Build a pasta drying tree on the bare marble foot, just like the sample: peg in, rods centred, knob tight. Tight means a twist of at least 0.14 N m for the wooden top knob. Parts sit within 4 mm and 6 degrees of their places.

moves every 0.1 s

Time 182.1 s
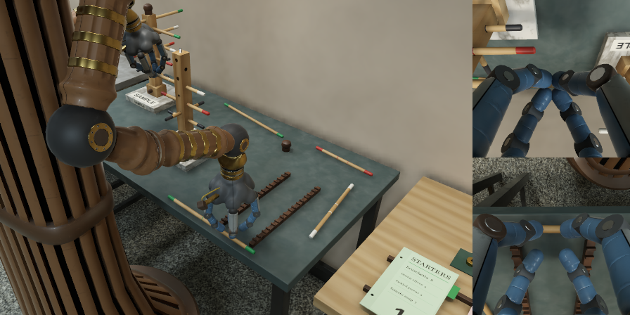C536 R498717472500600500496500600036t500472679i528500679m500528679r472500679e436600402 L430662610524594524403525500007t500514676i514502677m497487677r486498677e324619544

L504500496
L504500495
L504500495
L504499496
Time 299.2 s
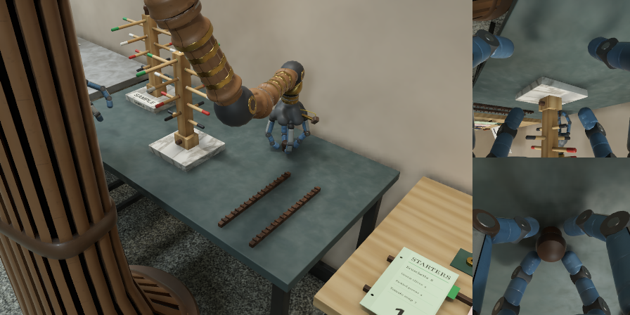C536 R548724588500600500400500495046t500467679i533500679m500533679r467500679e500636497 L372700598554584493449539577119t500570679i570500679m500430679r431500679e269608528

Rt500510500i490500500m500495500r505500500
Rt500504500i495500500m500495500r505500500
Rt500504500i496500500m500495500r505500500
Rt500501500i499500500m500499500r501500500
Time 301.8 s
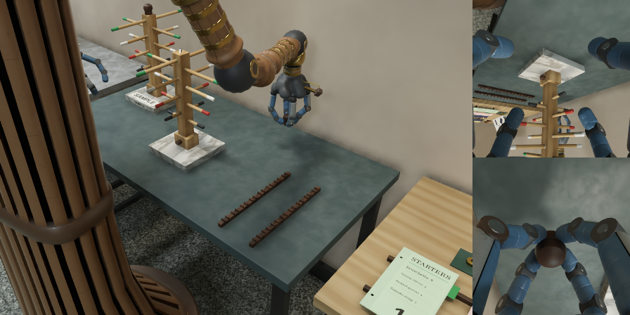C536 R548697588500600500400500495025t500478677i521500677m500523677r476500677e500612497 L372673598554584494449539577119t500570679i570500679m500430679r431500679e268583528

R500478498e501478501 L500478499e500479501
R500477499e501478501 L500477499e500479501
R500479499e501478502 L500479498e500480501
R500478499e501478502 L500479498e500480501
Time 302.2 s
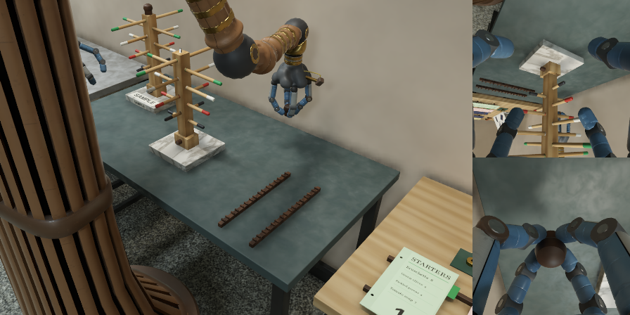C536 R548688588500600500400500495025t500478677i521500677m500523677r476500677e500603497 L372664598554584494449539577119t500570679i570500679m500430679r431500679e268574528

R500479499e501478502 L500479499e501480501
R500479498e502478501 L500478499e501480501
R500478498e502478501 L501478498e500480501
R501478499e501478502 L501479498e500480501
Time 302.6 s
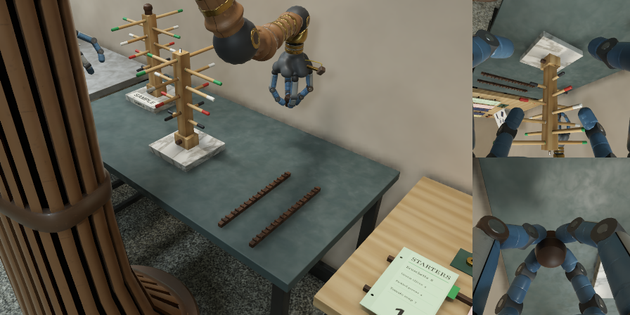C536 R548678588500600500400500495025t500478677i521500677m500523677r476500677e500594496 L372654598554584494449539577119t500570679i570500679m500430679r431500679e268565528

R500479499e501478502 L500479499e501480501
R500478498e501478502 L500477499e500479501
R500478498e501478502 L500478499e500479501
R500478499e502478502 L500479498e500480501
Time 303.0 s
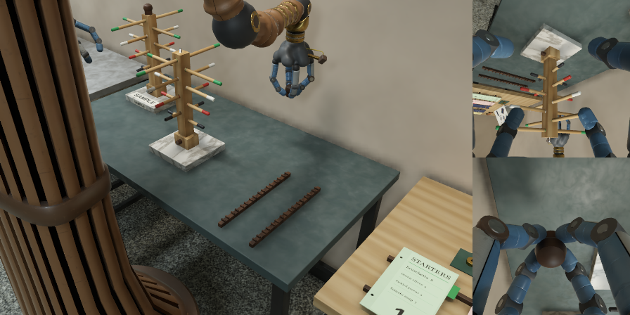C536 R548669588500600500400500495025t500478677i521500677m500523677r476500677e500584496 L372645598554584494449539577119t500570679i570500679m500430679r431500679e268555528

R500480499e502478502 L500480498e501481501
R500479499e502478502 L500479499e501480501
R500478498e501478502 L501477499e500479502
R501478498e501478502 L501478499e500479502
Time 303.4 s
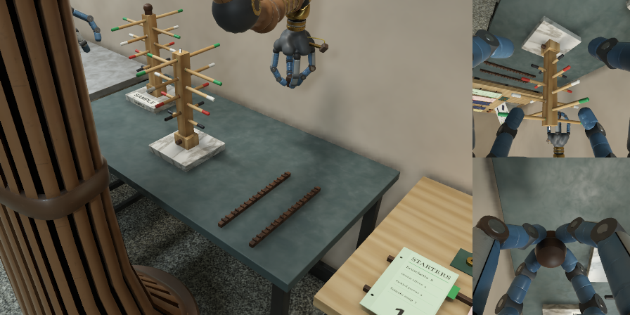C536 R548660588500600500400500495025t500478677i521500677m500523677r476500677e500575496 L373636598554584494449539577119t500570679i570500679m500430679r431500679e268546528

R500480498e501478502 L500480498e501480501
R500483499e502478503 L500483498e502481501
R500487499e502481503 L500487499e502485501
R500491499e502488502 L500491499e501491501
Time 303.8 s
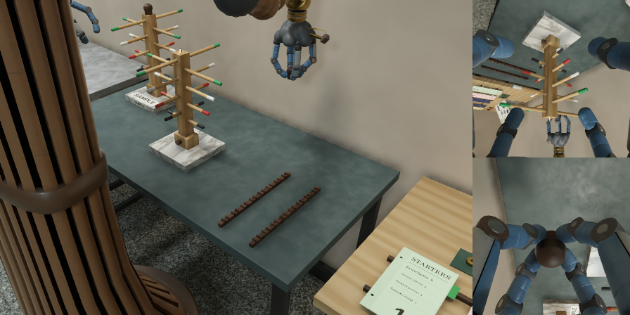C536 R548653588500600500400500495025t500478677i521500677m500523677r476500677e500566497 L372630598554584493449539577119t500570679i570500679m500430679r431500679e269538528

R500495498e501495501 Le500496501
hold
L500498498
hold
